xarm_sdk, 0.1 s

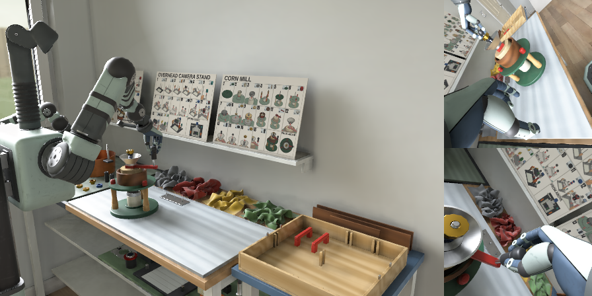R 501 -5 267, 0 0 -100, 98 21 0, 12, tips 13 26 104, 20 48 105, 5 51 104, -8 36 47. L 360 324 183, 0 1 -100, -50 87 1, 40, tips 13 -3 104, 13 -75 106, 5 -36 62, -8 -34 55. Base. Camera -375 -1211 657, 70 66 -25, 68 -73 -1
right.set_servo_cartesian([501.4, -5.3, 267.4, 179.9, -0.1, 102.3])
right.set_gripper_position(122)
right.move_thumb(12.8, 25.6, 104.4)
right.move_index(20.5, 48.1, 105.3)
right.move_middle(4.8, 51.4, 104.4)
right.move_ring(-8.3, 35.8, 47.2)
left.set_servo_cartesian([359.9, 324.4, 183.1, 179.6, 0.3, -150.0])
left.set_gripper_position(422)
left.move_thumb(12.8, -3.3, 104.4)
left.move_index(12.6, -75.3, 105.7)
left.move_middle(5.0, -36.5, 62.4)
left.move_ring(-8.1, -33.7, 55.5)
base.move(0.0, 0.0, 0.0)

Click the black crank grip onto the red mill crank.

right.set_servo_cartesian([501.2, -5.3, 265.6, 179.9, -0.2, 102.3])
right.set_gripper_position(6)
right.move_thumb(13.7, 45.5, 97.5)
right.move_index(18.0, 38.1, 101.5)
right.move_middle(4.5, 42.0, 100.1)
right.move_ring(-8.3, 35.4, 47.5)
left.set_servo_cartesian([359.8, 324.4, 183.1, 179.6, 0.3, -150.0])
left.set_gripper_position(420)
left.move_thumb(12.9, -4.0, 104.4)
left.move_index(12.7, -74.8, 105.7)
left.move_middle(5.0, -36.4, 61.7)
left.move_ring(-8.1, -33.8, 55.0)
